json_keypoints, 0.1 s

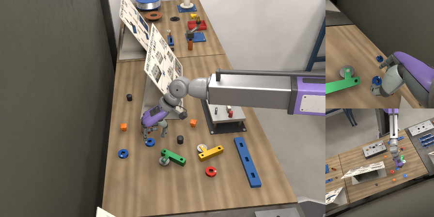R 768 -319 73, 0 1 -100, 100 2 0, 30, tips 15 14 122, 15 82 123, 6 36 87, -9 31 78, -18 32 70. Base. Camera 843 373 834, -12 -74 -67, -98 21 -5
{"arm": {"points": [768.4, -319.8, 193.3, 742.7, -319.6, 73.4, 793.1, -318.5, 73.2], "thumb": [14.8, 13.6, 121.7], "index": [15.2, 81.7, 123.1], "middle": [6.0, 36.3, 86.7], "ring": [-8.5, 31.3, 78.2], "little": [-18.1, 32.2, 70.1]}, "base": [0.0, 0.0, 0.000]}

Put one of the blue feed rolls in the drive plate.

{"arm": {"points": [778.6, -344.4, 172.2, 753.0, -345.0, 52.3, 803.6, -344.3, 52.2], "thumb": [14.8, 13.3, 121.7], "index": [15.0, 81.5, 123.1], "middle": [5.7, 36.7, 86.4], "ring": [-8.4, 31.2, 77.2], "little": [-17.7, 32.6, 70.4]}, "base": [0.2, 0.2, 0.000]}
